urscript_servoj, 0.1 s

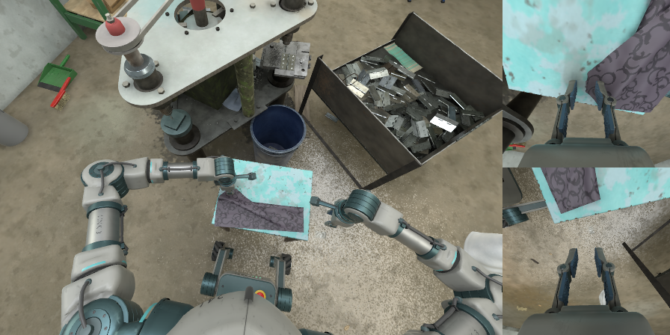R joints 79 62 -71 130 73 -92 -16, 420 -249 606, -2 0 -100, 99 -16 -2, 29. L joints 93 38 -99 106 70 -75 -4, 493 136 511, 0 0 -100, -97 -23 0, 32. Torso joints 97. Base. Head 10 69. Camera 280 9 1350, 35 6 -93, 17 -98 0
servoj([1.3817, 1.0835, -1.2318, 2.2659, 1.2732, -1.6105, -0.2726]) # right
rq_move(177) # right
servoj([1.6280, 0.6592, -1.7215, 1.8577, 1.2161, -1.3120, -0.0744]) # left
rq_move(171) # left
set_torso([0.097])
set_base([0.000, 0.000, 0.0000])
set_head([0.1749, 1.2000])

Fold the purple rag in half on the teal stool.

servoj([1.6326, 0.6540, -1.7243, 1.8427, 1.2147, -1.3069, -0.1257]) # left
